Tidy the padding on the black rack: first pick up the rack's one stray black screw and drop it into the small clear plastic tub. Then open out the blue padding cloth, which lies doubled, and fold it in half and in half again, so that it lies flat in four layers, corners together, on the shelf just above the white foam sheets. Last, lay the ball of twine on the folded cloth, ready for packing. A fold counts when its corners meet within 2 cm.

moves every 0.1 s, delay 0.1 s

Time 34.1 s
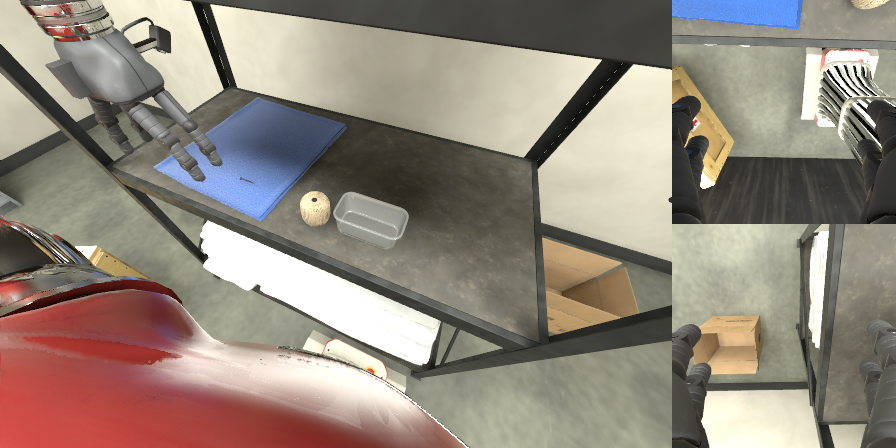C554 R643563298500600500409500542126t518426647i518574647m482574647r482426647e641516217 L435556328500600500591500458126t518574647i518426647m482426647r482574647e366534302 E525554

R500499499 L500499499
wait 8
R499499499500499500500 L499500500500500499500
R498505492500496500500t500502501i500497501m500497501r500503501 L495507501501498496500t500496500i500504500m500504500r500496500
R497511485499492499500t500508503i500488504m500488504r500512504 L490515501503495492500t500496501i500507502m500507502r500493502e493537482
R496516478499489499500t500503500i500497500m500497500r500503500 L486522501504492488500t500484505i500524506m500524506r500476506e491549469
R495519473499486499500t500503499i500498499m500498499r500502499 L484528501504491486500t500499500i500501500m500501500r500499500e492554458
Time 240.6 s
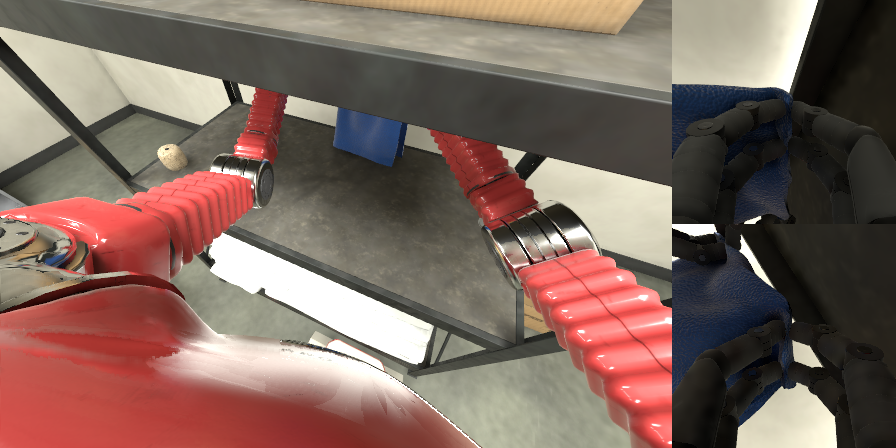C555 R541541428489476597546413484000t520495647i518511646m482509644r482492646e567567292 L510541451574475563475404490001t516510647i518493643m482495644r482510647e454580337 E525554

hold
hold
hold
hold
hold
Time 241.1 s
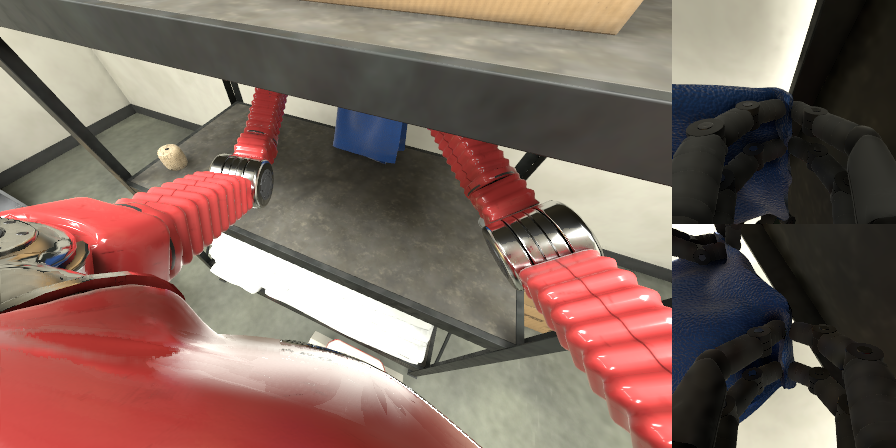C555 R541541428489476597546413484000t520495647i518511646m482509644r482492646e567567292 L510541451574475563476404490001t516510647i518493643m482495644r482510647e454580337 E525554

hold
hold
hold
hold
hold
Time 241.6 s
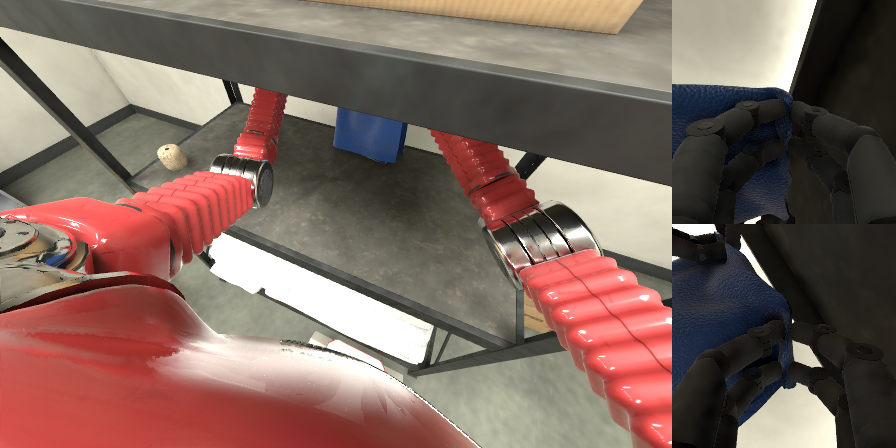C555 R541541428489476597546413484000t520495647i518511646m482509644r482492646e567567292 L510541451574475563476404490001t516510647i518493643m482495644r482510647e454580337 E525554

hold
hold
hold
hold
hold
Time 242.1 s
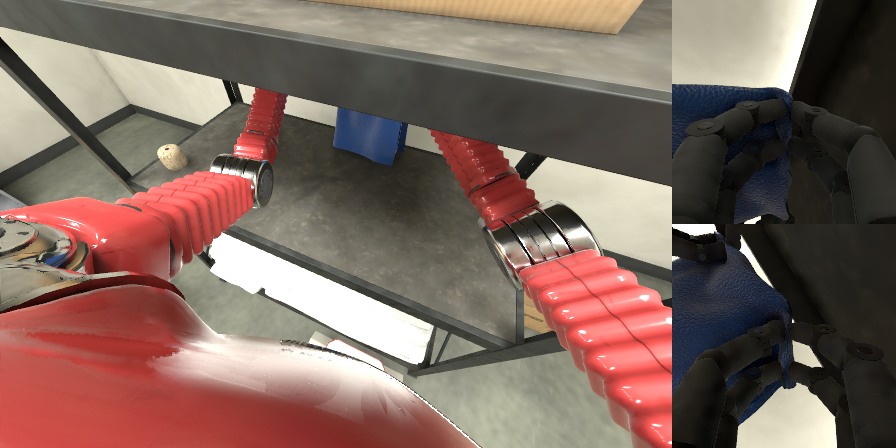C555 R541541428489476597546413484000t520495647i518511646m482509644r482492646e567567292 L510541451574475563476404490001t516510647i518493643m482495644r482510647e454580337 E525554

hold
hold
hold
hold
hold
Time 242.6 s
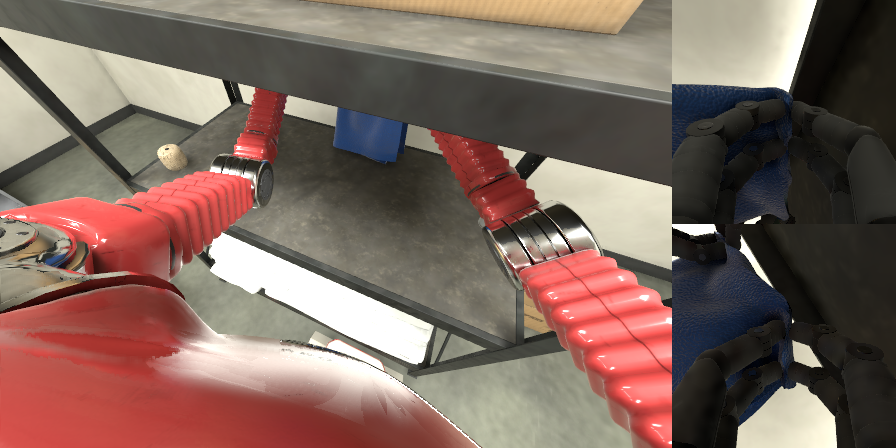C555 R541541428489476597546413484000t520495647i518511646m482509644r482492646e567567292 L510541451574475563476404490001t516510647i518493643m482495644r482510647e454580337 E525554

hold
hold
hold
hold
hold
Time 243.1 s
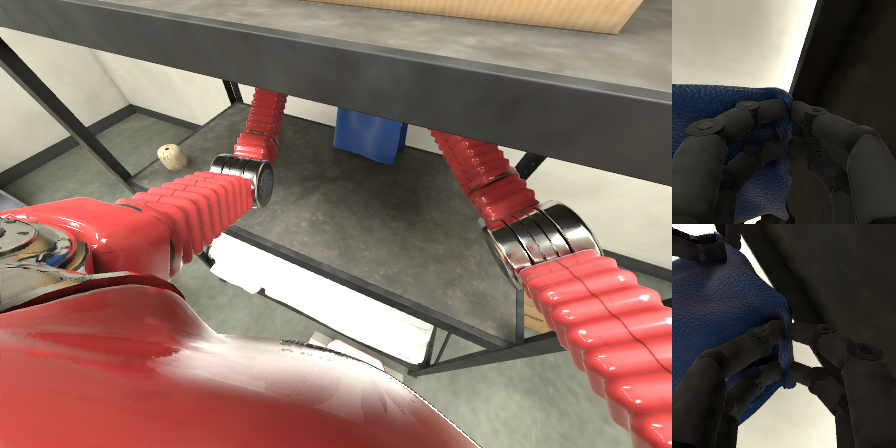C555 R541541428489476597546413484000t520495647i518511646m482509644r482492646e567567292 L510541451574475563476404490001t516510647i518493643m482495644r482510647e454580337 E525554

hold
hold
hold
hold
hold
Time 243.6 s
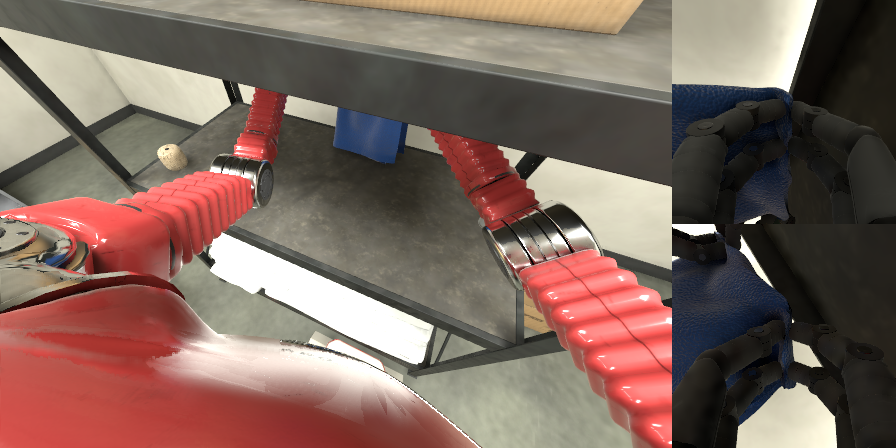C555 R541541428489476597546413484000t520495647i518511646m482509644r482492646e567567292 L510541451574475563476404490001t516510647i518493643m482495644r482510647e454580337 E525554

hold
hold
R499497498501500499500 L499498498500500499500
R499496498501501499500 L499497498502500497500
R498495497501502498500 L499496498503500496500
R498494497502503498500 L499495497503500495500r500457468
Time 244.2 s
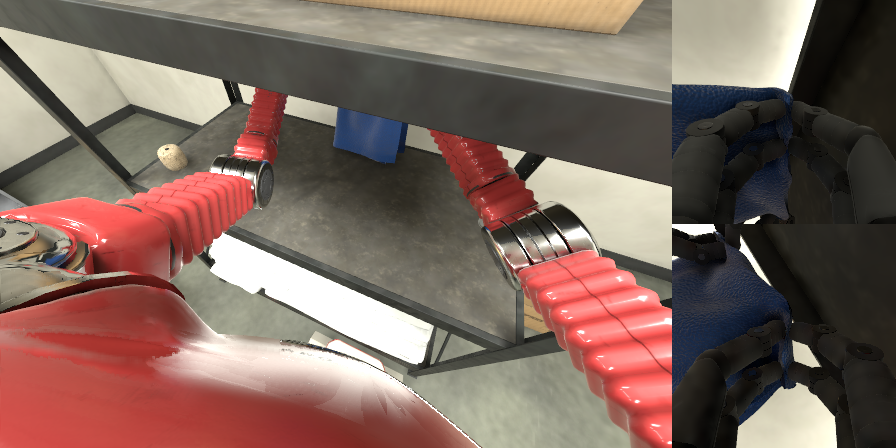C555 R541541427490476597545412483000t520495647i518511646m482509644r482492646e567567292 L510541451573472562473404489001t516510647i518493643m482495643r482510647e455581336 E525554

R498494497502503498500 L498494497504500496500
R497495497502503498500r500541469 L498495497504500496500
R497494497502503498500 L498494497504500495500
R498495497502502498500 L499495497504500495500
R499494497502502498500 L499496498503500496500m500536474
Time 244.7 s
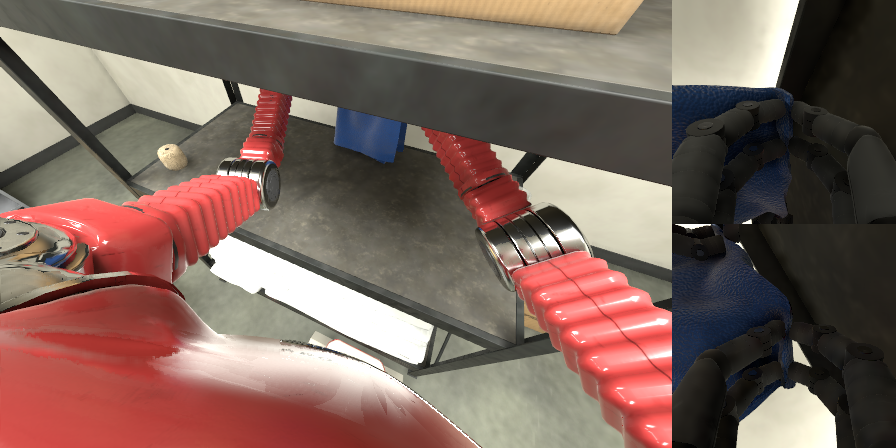C555 R540539427494473596541412478000t520495647i518511646m482509644r482492646e564568292 L509539450571463560466407483001t516510647i518493643m482495643r482510647e458581335 E525554

R499496497 L499496498502500497500
hold
hold
hold
hold
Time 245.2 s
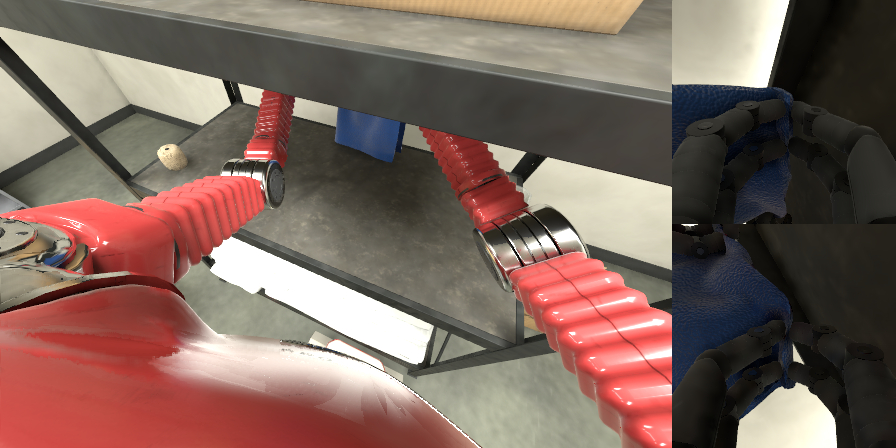C555 R540538426495472596540411476000t520495647i518511646m482509644r482492646e564569292 L509538450570459559464409480001t516510648i518493643m482495643r482510647e459581335 E525554

hold
hold
hold
hold
hold
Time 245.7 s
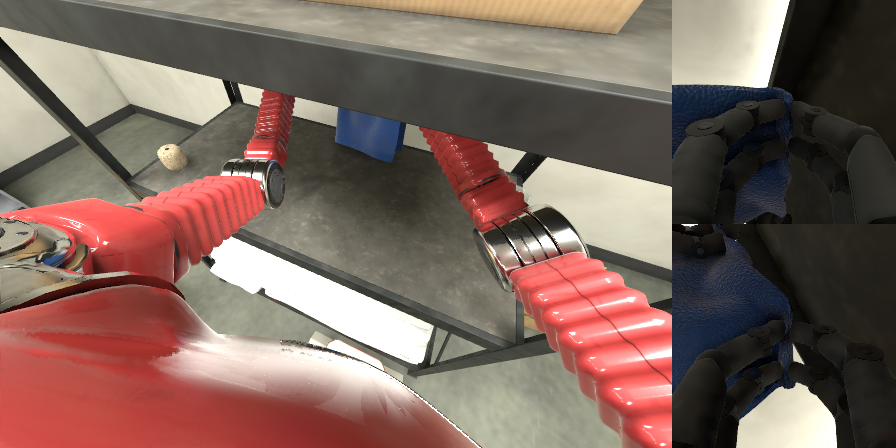C555 R540538426495472596540411476000t520495647i518511646m482509644r482492646e564569291 L509538450570460559464409481001t516510648i518493643m482495643r482510647e459581335 E525554

hold
hold
hold
hold
hold
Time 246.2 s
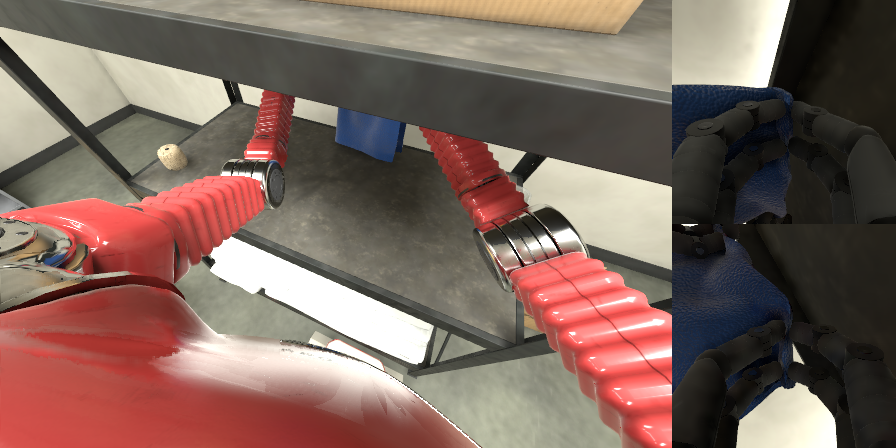C555 R540538426495472596540411476000t520495647i518511646m482509644r482492646e564569291 L509538450570460559464409481001t516510647i518493643m482495643r482510647e459581335 E525554

hold
R493501489500501500500 L492502489497501501500
R485505479499501501500e512517491 L485505479494502502500e480525486
R480508473498501502500 L480507472493502503500e474528483
R480507472498501503500 L481506472493502503500
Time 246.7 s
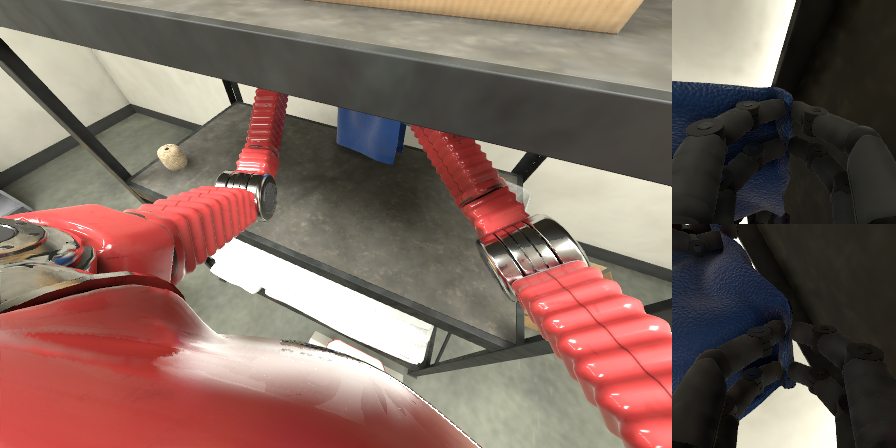C555 R535540420497474596541412477000t520495647i518511646m482509644r482492646e567574289 L503541443572466561466407488001t516510647i518493643m482495643r482510647e452589331 E525554

R481509472498501503500 L482508472493503503500
R481509473498501502500 L481508472493503502500
R481509473498501503500e500518489 L480508472493503502500
R481509472498501503500 L480508472493503503500
R481510472496501503500 L480510472492502504500e472512483
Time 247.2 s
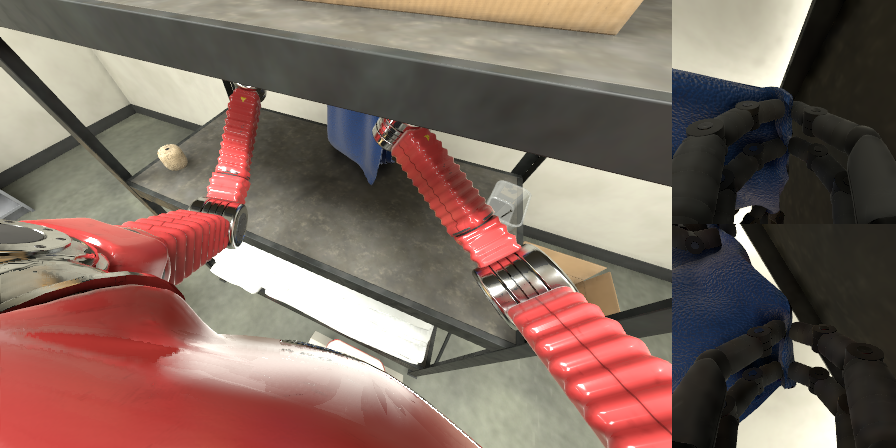C555 R525547405500478598546413481000t520495647i518511646m482509644r482492646e568585282 L493547429576479561472404502001t516510647i518493643m482495643r482510647e435599322 E525554

R480513473494500503500 L480513472492502505500e473511482
R480516472492499504500 L480516472491502505500e471509481
R480519471490498504500 L480519471490502506500e469506480
R480521471488497504500 L480521471490502508500e469505480
R481523472487497505500 L480522472490502508500e470503480
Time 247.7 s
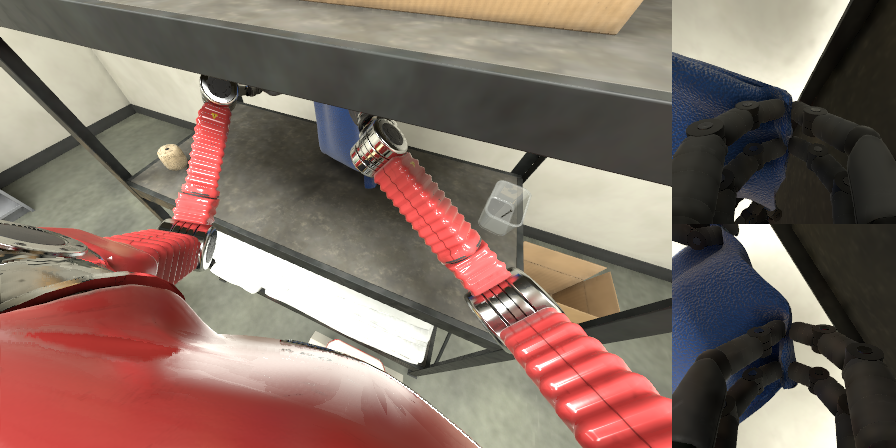C554 R515557391498495600552415496000t520495647i518511646m482509644r482492646e567592277 L483557414579498561483403519001t516510647i518493644m482495644r482510647e419603311 E525554

R481524472486497505500 L480523473490502508500e471502480
R481524472486497504500 L480524473490502508500e472500480
R481524473486497504500 L481524473491502509500i500538473m500537473e474499479
R481526473485496504500 L481526472491501509500e474498478
R481526473486496503500 L481527473491501509500e476498479
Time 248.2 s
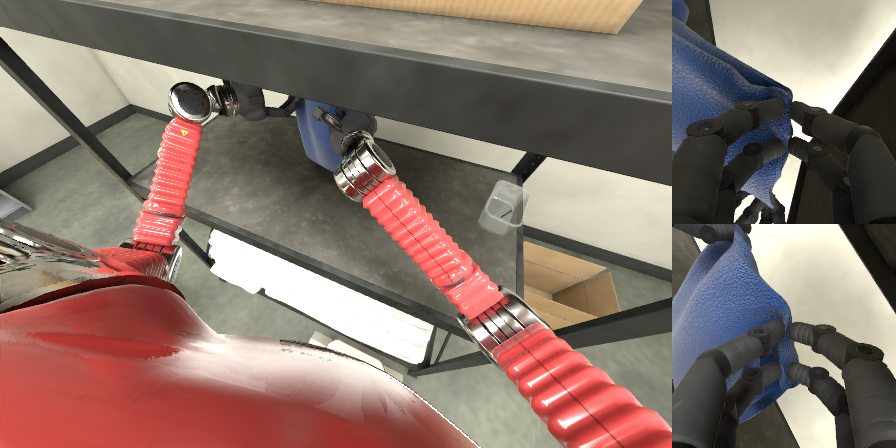C554 R504572376492520598558421521000t520495647i518511646m482509644r482492646e565598272 L472572399579521558499407536001t516510647i518493644m482495644r482510647e404604300 E525554

R482527473486496503500 L481528474491502510500e478497479
R482528473485496503500 L481527474491502510500e479495480
R481528473485496503500 L481528473491502510500e479495479
R482528474486496502500 L481529474491501509500e482496479
R483529475486496502500 L481529476491501509500e484495480
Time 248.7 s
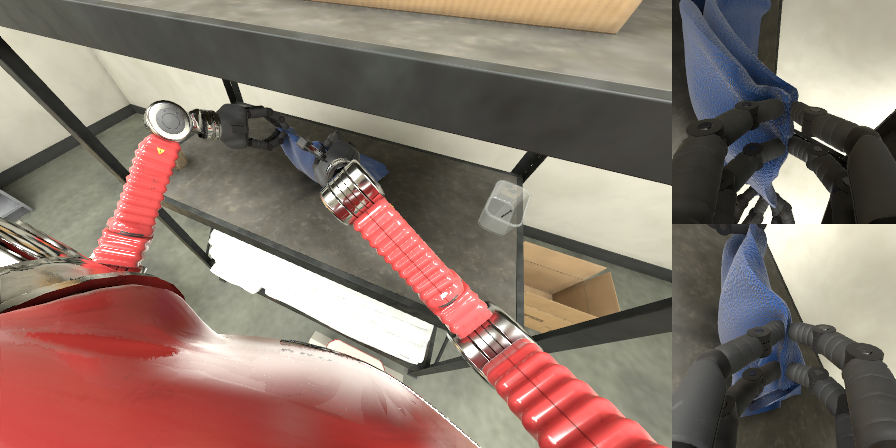C554 R495588362483544588559433544000t520495647i518511646m482508644r482492647e561603267 L462588385575544551516415550001t516509647i518492644m482494644r482510647e393602288 E525554

R484529477487497502500 L483529477491501509500e486495481
R485529478488497501500m500463474r500542468 L485529478492501508500
R486529479489497500500 L485530480492501508500
R487529480490498500500e495506492 L486529481492501507500
R486529481490498500500 L486529481492501507500
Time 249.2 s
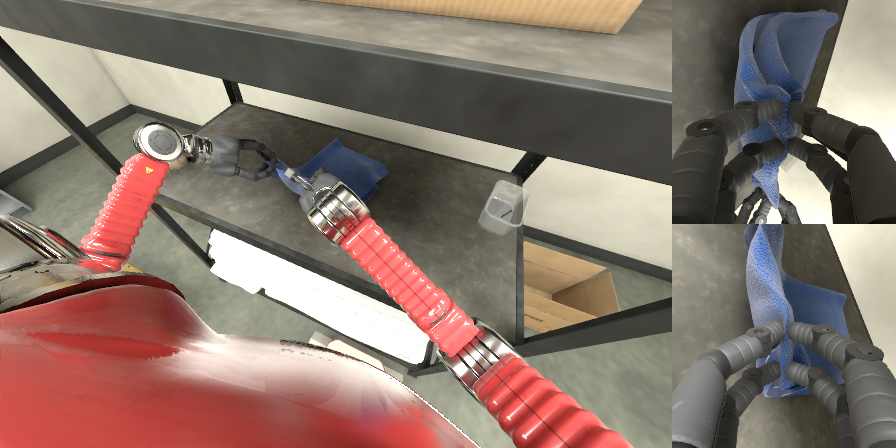C554 R487605350478561576558445560000t520495648i518511646m482508644r482491647e557607261 L453605374568561542528426561001t516509647i518492645m482494644r482510647e387600278 E525554

R487529481490497500500e500502497 L487528481492501507500
R489525483491498500500i500457470e505498503 L488524484493500506500
R492520487493499499500e504498502 L490520487494500505500
R495511492496499500500 L494512492
R497503497498499500500 L498503496498500502500
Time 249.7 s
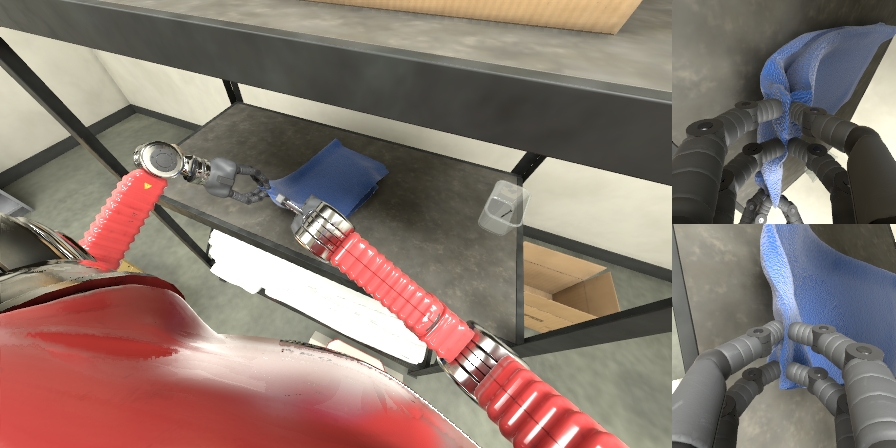C554 R481618342477571567556453569000t520495648i518510646m482508644r482491647e557608261 L447618366562571534535436568001t516509647i518491645m482494644r482510647e384599272 E525554

R499499499 L500499499
R500498500
hold
hold
R500499500
L501499500
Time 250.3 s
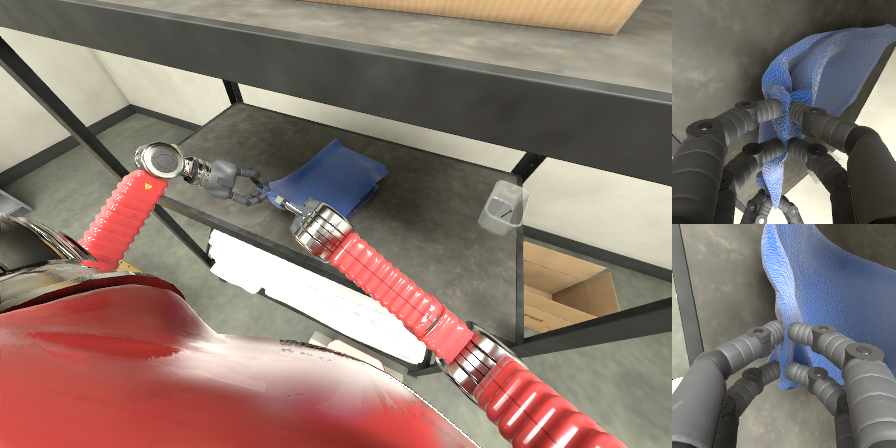C554 R481618342477571566555454569000t520495648i518510646m482508644r482491647e557608261 L447618366561572534536437569001t516509647i518491645m482494644r482510647e384598273 E525554

hold
R500499500
hold
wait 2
R506487507504501503500 L505487508503500497500
R512475516508502505500 L512475516506499494500
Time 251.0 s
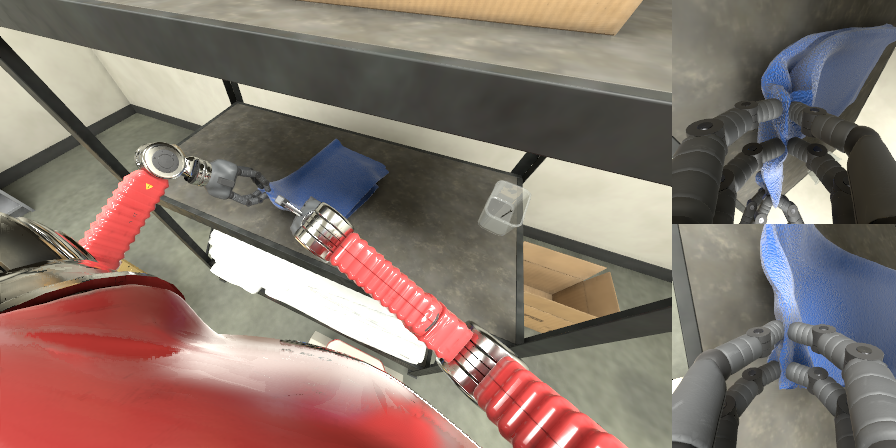C554 R482616344476570568556453568000t520495648i518510646m482508644r482491647e558608261 L449616368562570535535435568001t516509647i518491645m482494644r482510647e385599274 E525554

R517466523511504507500 L518466523508499492500
R519462527514505508500e512497504 L520461526509499490500
R521459529515505508500e513496505 L520459528510498489500
R522458530516506507500e510495506 L521458529511498488500
R521459529516507504500e505494506 L522459529511498488500
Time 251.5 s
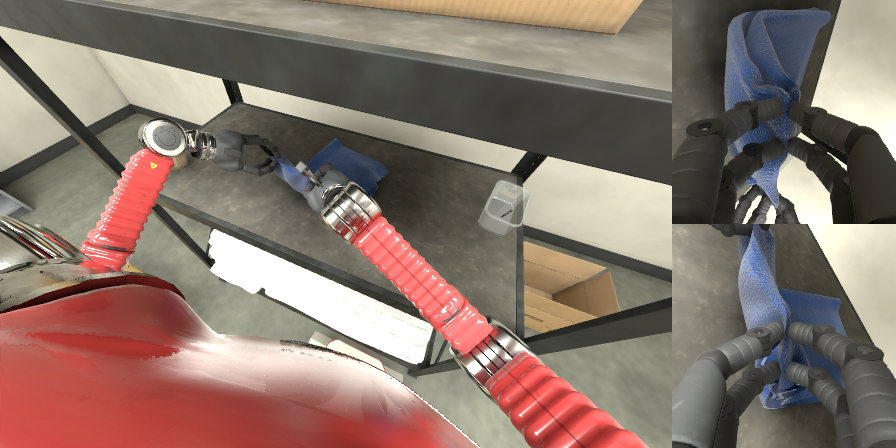C554 R492596358475548584568447550000t519495648i518511646m482508644r482491647e563605263 L459596382572551547520420556001t516509647i518492645m482494644r482510647e391601285 E525554

R521460530517508502500e502493508 L522460530511498488500
R520461530517508500500e500493509 L522462530511498487500
R520462530517509499500e497492510 L522463529511498487500
R520462530517509498500e496491511 L522463529511498487500e531508523
R520463530516509497500i500457469e497490512 L522463529511498487500
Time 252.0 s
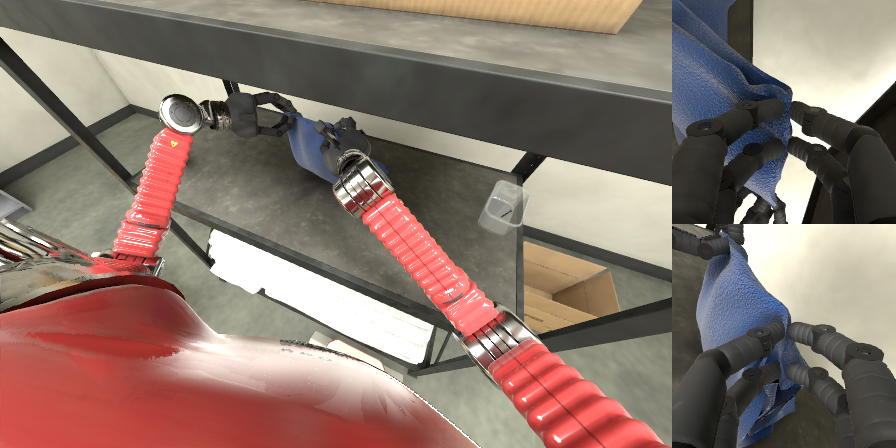C554 R504575376489520597573435522000t519495648i518511646m482508644r482492647e564601269 L472575399579523557499408539001t516509647i518492644m482495644r482510647e404604299 E525554

R521466529516507495500e500488513 L522465529511498488500
R520467529515505493500e502487513 L521467528510498489500
R520468528514504492500e504485514 L521469528510498489500
R519471527513504492500e505485514 L520471527510498490500
R517476523511503493500e504487511 L517476523508498492500
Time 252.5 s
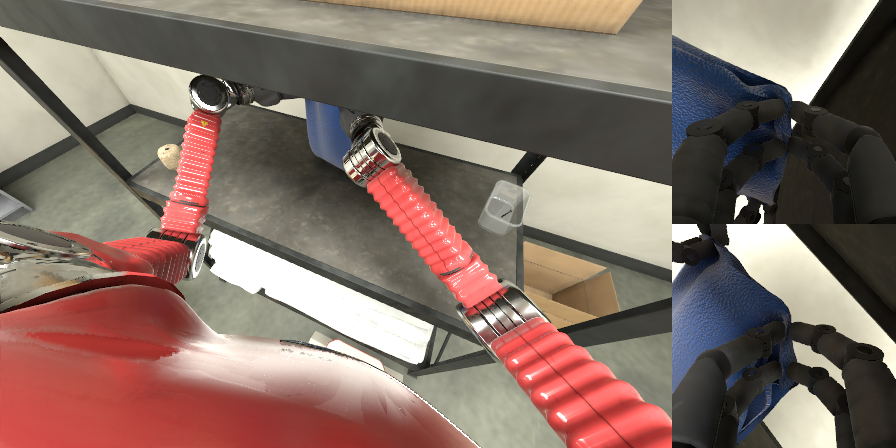C555 R515558391499495600565425497000t519495647i518511646m482509644r482492646e565593276 L483558414580497560480405522001t516510647i518493643m482495643r482510647e420604311 E525554

R512481517509502494500e503490508 L513481516506499494500
R506489508 L506488507504499496500i500537474
hold
L499498499m500536474
R499498498501500499500
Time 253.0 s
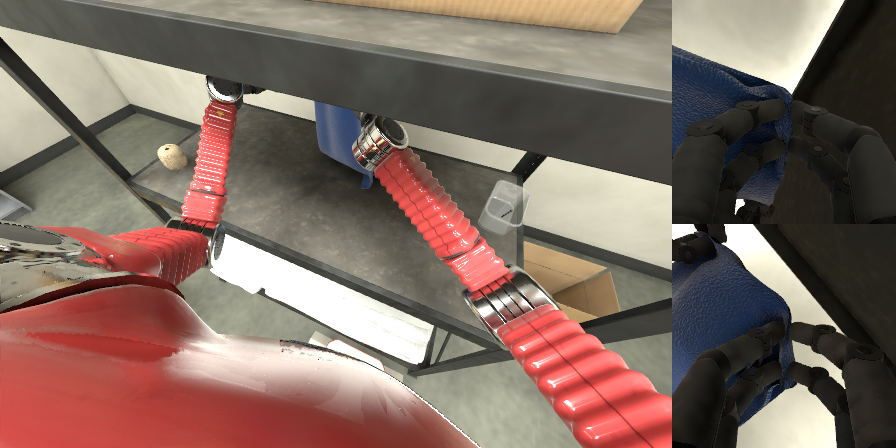C554 R519553396501487599561422490000t519495647i518511646m482509644r482492646e566590279 L487552419578489561474405516001t516510647i518493643m482495643r482510647e426603315 E525554

hold
R500499499
R500499499500501500500
hold
hold
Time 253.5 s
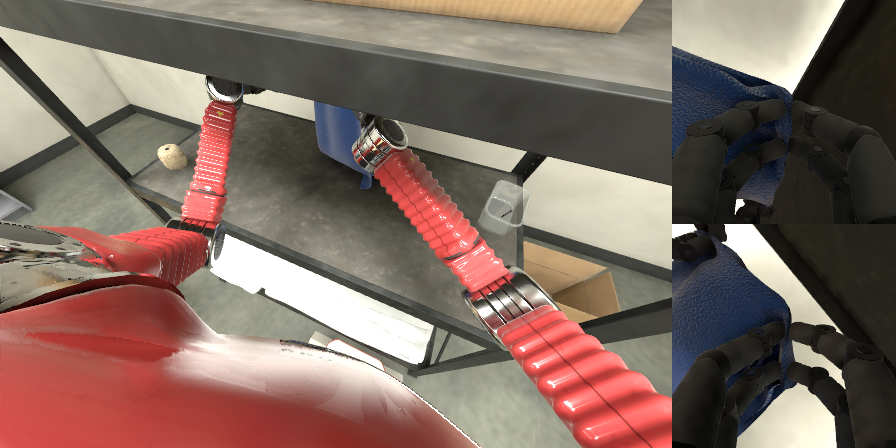C555 R519553396501487599561421489000t519495647i518511646m482509644r482492646e566590278 L487553419578489561474405516001t516510647i518493643m482495643r482510647e426603315 E525554

hold
hold
hold
hold
hold
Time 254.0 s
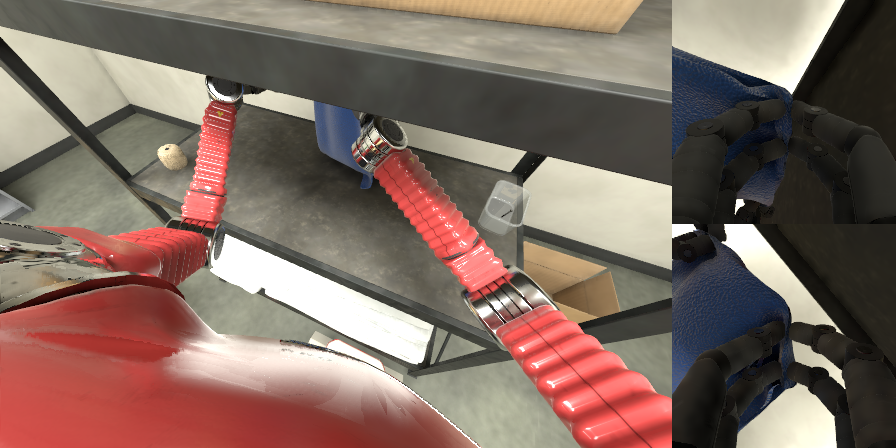C555 R519553396501487599561421489000t519495647i518511646m482509644r482492646e566590278 L487553419578489561474405516001t516510647i518493643m482495643r482510647e426603315 E525554

hold
hold
hold
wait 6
R499495502503500497500 L499497501
R498493506505501493500 L498496505
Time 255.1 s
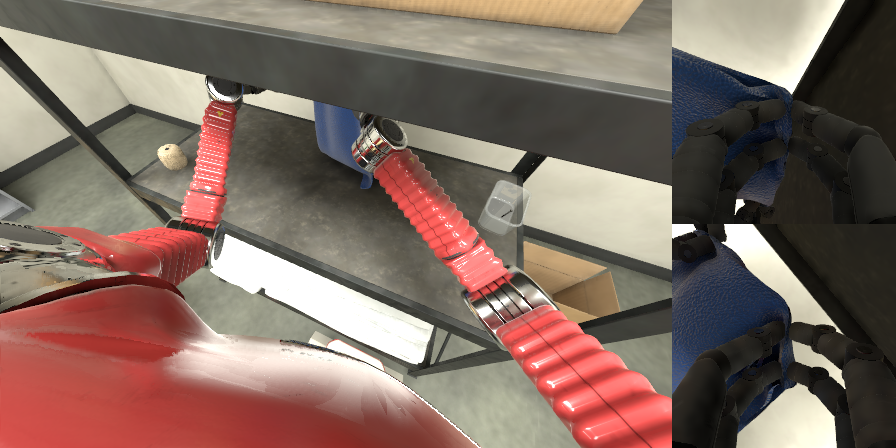C554 R518552397501485599559421488000t519495647i518511646m482509644r482492646e566590279 L487552420578489561474405516001t516510647i518493643m482495643r482510647e426602315 E525554

R498492508506501491500m500462473 L498495507
R497491508506501491500 L498495508
R497490507506501491500 L498495507499499500500
R497490508506501490500 L497495507
R498491508506500490500 L497495508
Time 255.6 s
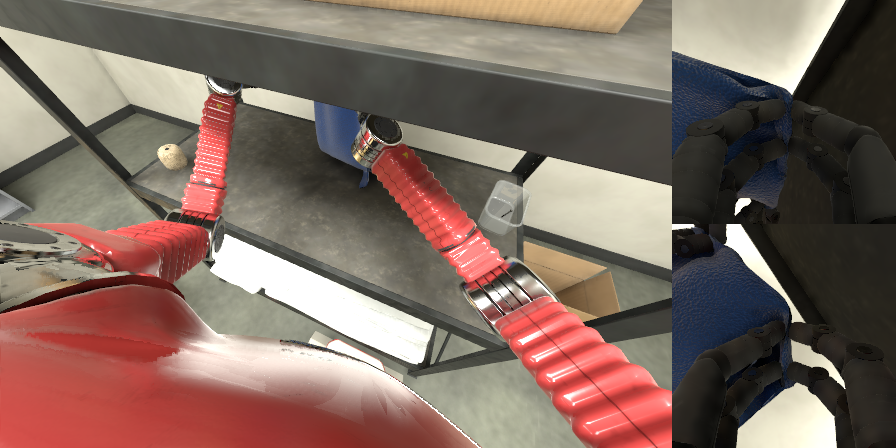C555 R517548402499475597545413478000t520495647i518511646m482509644r482492646e564587282 L486551424578489562474405517001t516510647i518493643m482495643r482510647e426600319 E525554

R499491508507500491500 L498495508500499501500
R499491508507501491500 L499495507
R498491508506501491500 L498494507
R497491507506501491500e500488507 L497495507499500500500
R498491507506501491500 L497495508
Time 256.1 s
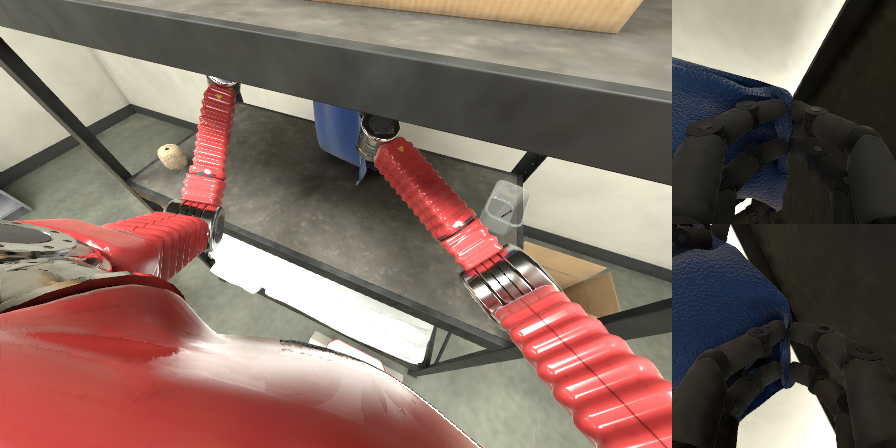C555 R516544407495465593530410468000t520495647i518511646m482509644r482492646e564582285 L485549429578491562475405517001t516510647i518493643m482495643r482510647e427596322 E525554

R498490508506501491500 L498495508
R498491508506501491500 L498495507500499500500
R498490508507501490500 L497495507
R498491507506501490500 L497495507499499500500
R498491507506500492500 L498495507
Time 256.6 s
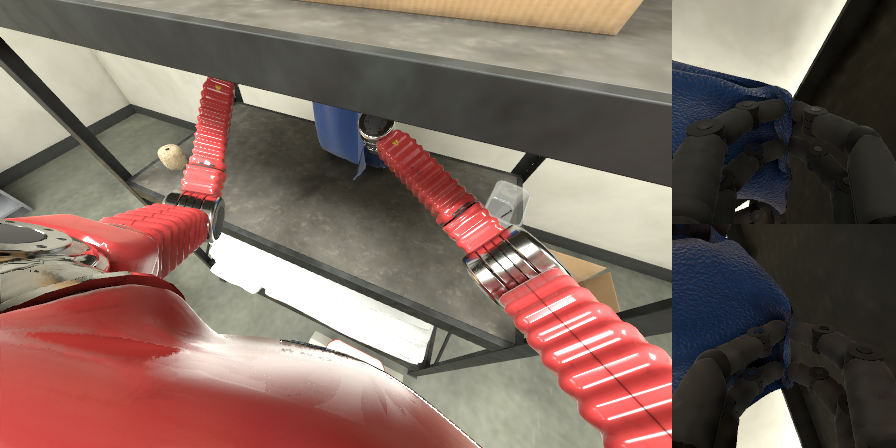C555 R515540411490456589513411457000t520495647i518511646m482509644r482492646e563575289 L484548434577492563475405518001t516510647i518493643m482495643r482510647e427593326 E525554

R498493505505500493500 L499496505
R499494503 L499497503
hold
hold
R500498498 L499498498
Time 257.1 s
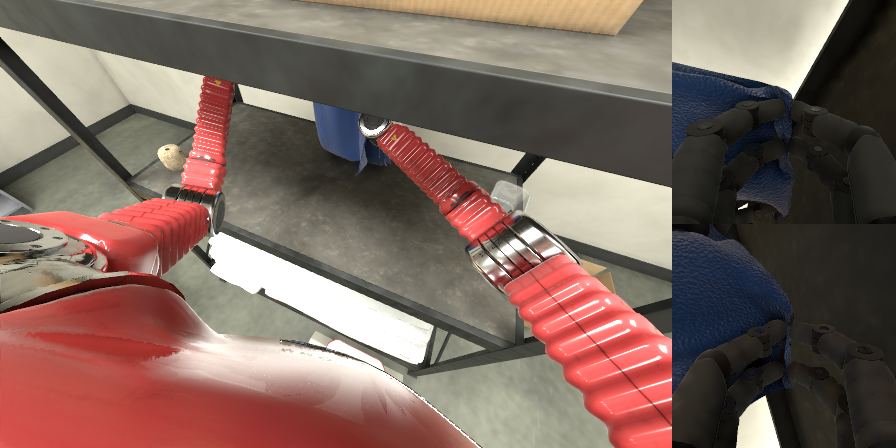C555 R515539413487453587508412454000t520495647i518511646m482509644r482492646e563572290 L483547435577492563475405519001t516510647i518493643m482495643r482510647e428591327 E525554

hold
hold
hold
hold
hold
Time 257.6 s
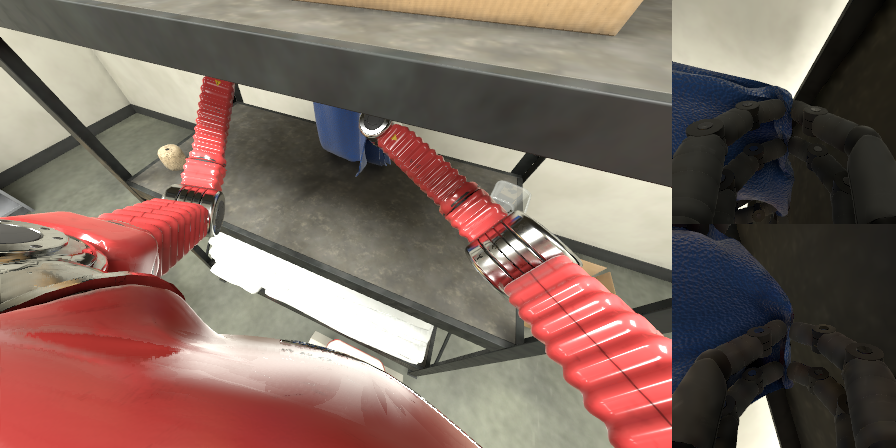C555 R515539413487453587508412454000t520495647i518511646m482509644r482492646e563572290 L483547435577492563475405519001t516510647i518493643m482495643r482510647e428592327 E525554

hold
hold
hold
hold
hold
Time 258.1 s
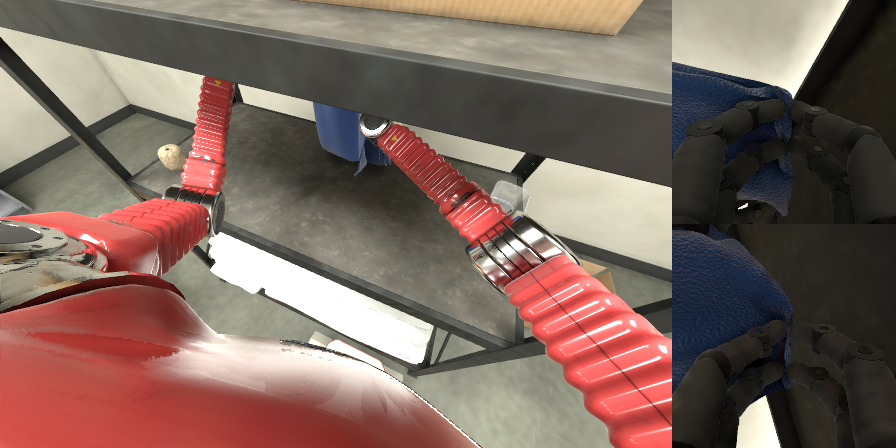C555 R515539413487453587508412454000t520495647i518511646m482509644r482492646e563572290 L483547435577492563475405519001t516510647i518493643m482495643r482510647e428592327 E525554

hold
hold
R503498501500501499500 L503495502503500497500
R506498504 L506492505506500494500
R509497506499501499500 L509490507509499492500
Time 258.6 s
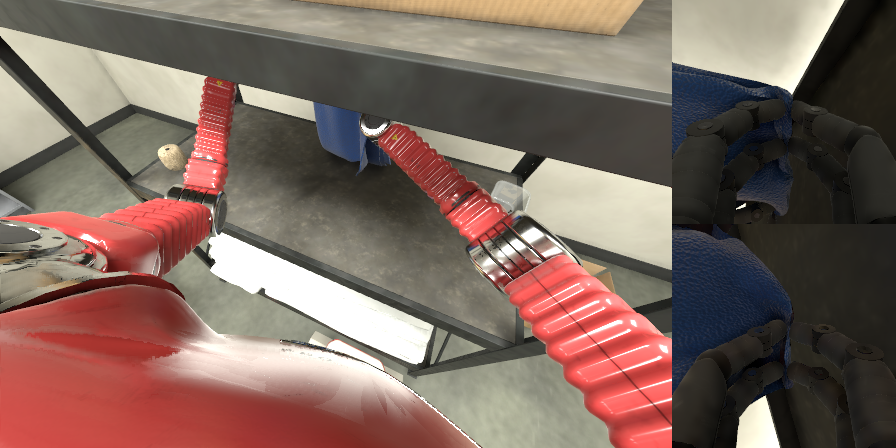C555 R516539414488453588507412454000t520495647i518511646m482509644r482492646e563571291 L485546437577487563472405515001t516510647i518493643m482495643r482510647e430592328 E525554

R510497506499502499500 L510489507510499491500
R512497507499502499500 L511488508510500490500
R514498508498502499500 L513488509510500490500
R519498512497502499500 L518490513509499490500i500537475
R525498514496502499500 L524492516508499491500
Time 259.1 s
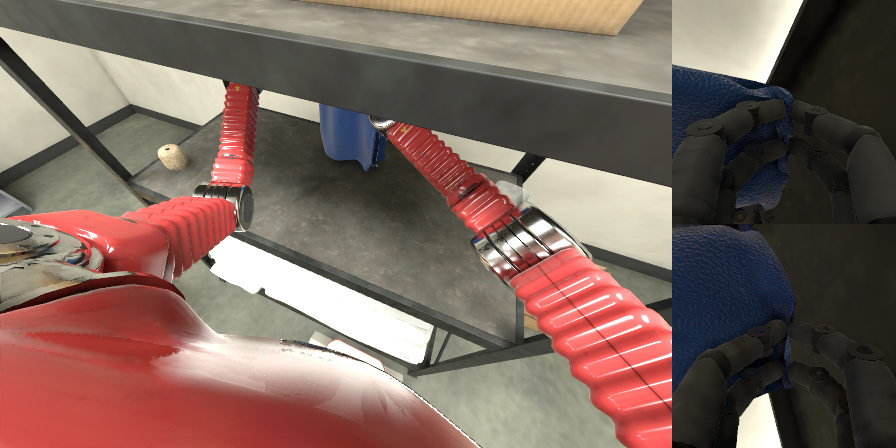C555 R524539419490457590504410457000t520495647i518511646m482509644r482492646e564568292 L492541442572463559456410498001t516510648i518494643m482496643r482511647e446590330 E525554

R527497515496502499500 L527493516506498493500
R526498515496502499500 L527495515505498495500
R523497513496502499500 L523496513504498496500
R519497511497501499500 L519496511503499497500r500457467
R511498506 L511497506
